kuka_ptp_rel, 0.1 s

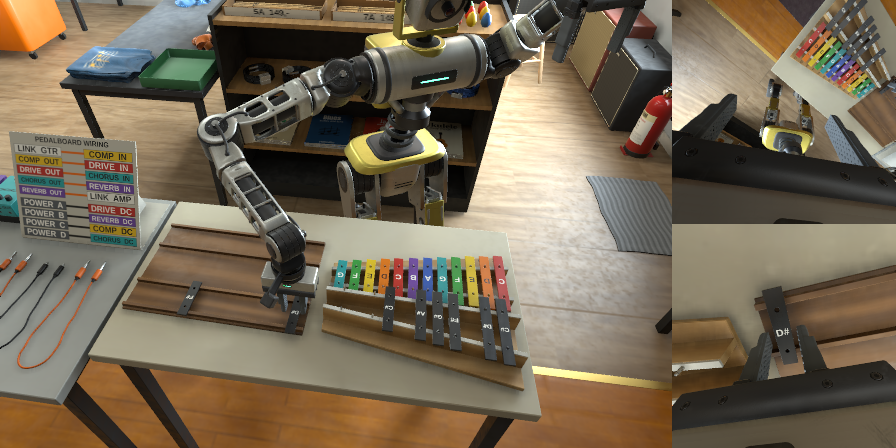R joints 46 78 -63 96 -100 75 46, 384 -444 41, 0 0 -100, -48 -88 0, 32. L joints 147 21 -106 68 -42 115 -130, 384 122 537, 0 0 -100, 0 -100 0, 110. Torso joints 442. Base. Camera 944 -542 852, -67 24 -70, 34 94 0

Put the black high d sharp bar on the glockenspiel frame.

R: PTP_REL {A1 -0.25, A2 -0.33, A3 -0.14, A4 -0.21, A5 -0.27, A6 -0.35, A7 0.13}
